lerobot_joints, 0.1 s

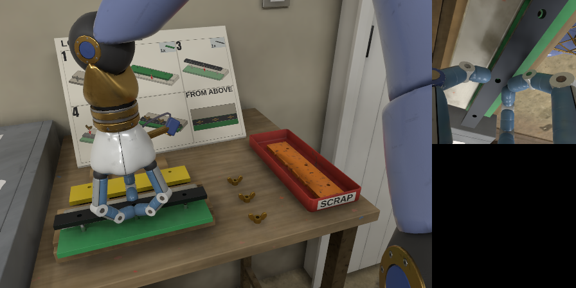R joints 39 38 61 117 -42 52 -117, 451 62 62, -2 0 -100, -95 30 2, 17, tips 0 -27 132, 8 9 129, -5 9 129. Torso joints 530. Base. Camera 57 170 381, 74 -49 -46, -57 -82 -2
{"j1.pos": 39.2, "j2.pos": 38.0, "j3.pos": 60.8, "j4.pos": 117.0, "j5.pos": -42.3, "j6.pos": 52.1, "j7.pos": -117.2, "grip.pos": 12, "thumb_x.pos": 0.0, "thumb_y.pos": -26.5, "thumb_z.pos": 132.1, "index_x.pos": 8.1, "index_y.pos": 9.5, "index_z.pos": 128.8, "middle_x.pos": -5.2, "middle_y.pos": 9.4, "middle_z.pos": 129.4, "t1.pos": 530.2, "forward.pos": 0.0, "left.pos": 0.0, "turn_left.pos": 0.0}

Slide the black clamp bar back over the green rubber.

{"j1.pos": 38.8, "j2.pos": 38.5, "j3.pos": 60.4, "j4.pos": 116.7, "j5.pos": -42.3, "j6.pos": 52.7, "j7.pos": -117.4, "grip.pos": 2, "thumb_x.pos": 0.0, "thumb_y.pos": -5.9, "thumb_z.pos": 117.7, "index_x.pos": 10.3, "index_y.pos": -5.1, "index_z.pos": 125.5, "middle_x.pos": -6.2, "middle_y.pos": -8.6, "middle_z.pos": 122.4, "t1.pos": 530.2, "forward.pos": 0.0, "left.pos": 0.0, "turn_left.pos": 0.0}
